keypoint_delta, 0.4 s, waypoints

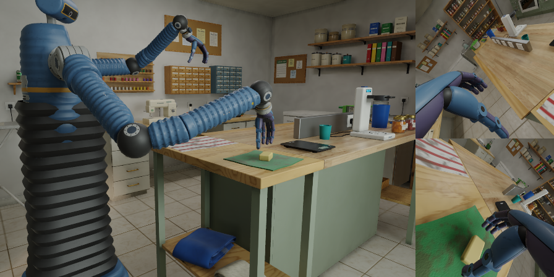R 224 229 1174, 0 100 0, 43 0 90, 93, tips 15 -13 142, 23 95 142, 6 95 142, -11 95 137. L -62 -156 1789, 2 100 1, -82 3 -57, 100, tips 15 17 141, 23 -99 142, 6 -99 142, -10 -99 137. Camera 1210, 0 17 98, 100 0 0

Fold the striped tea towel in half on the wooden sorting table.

R435481513517507542494490503t500512501i500490500m500490500r500490500 L450577453523502525493498475t499483502i501507500m500508500r500512500
